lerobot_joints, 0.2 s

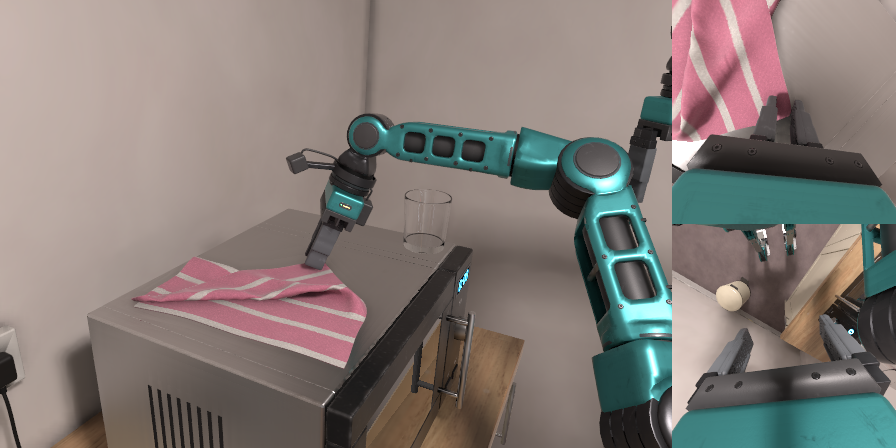R joints 158 4 -105 71 -23 106 -113, 281 29 452, 0 0 -100, 0 100 0, 94. L joints 132 -15 113 75 40 72 23, 485 465 308, 10 36 -93, 97 -26 0, 23. Torso joints 225. Camera -246 671 656, 89 -29 -36, -30 -95 3
{"right_j1.pos": 158.1, "right_j2.pos": 3.6, "right_j3.pos": -104.8, "right_j4.pos": 70.6, "right_j5.pos": -22.9, "right_j6.pos": 105.6, "right_j7.pos": -112.5, "right_grip.pos": 100, "left_j1.pos": 131.9, "left_j2.pos": -14.9, "left_j3.pos": 112.6, "left_j4.pos": 75.4, "left_j5.pos": 40.4, "left_j6.pos": 71.9, "left_j7.pos": 23.0, "left_grip.pos": 24, "t1.pos": 224.5}

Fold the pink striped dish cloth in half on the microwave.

{"right_j1.pos": 158.1, "right_j2.pos": 3.5, "right_j3.pos": -104.8, "right_j4.pos": 70.5, "right_j5.pos": -22.9, "right_j6.pos": 105.7, "right_j7.pos": -112.6, "right_grip.pos": 100, "left_j1.pos": 132.2, "left_j2.pos": -15.2, "left_j3.pos": 112.6, "left_j4.pos": 76.8, "left_j5.pos": 40.6, "left_j6.pos": 71.4, "left_j7.pos": 22.1, "left_grip.pos": 0, "t1.pos": 224.4}
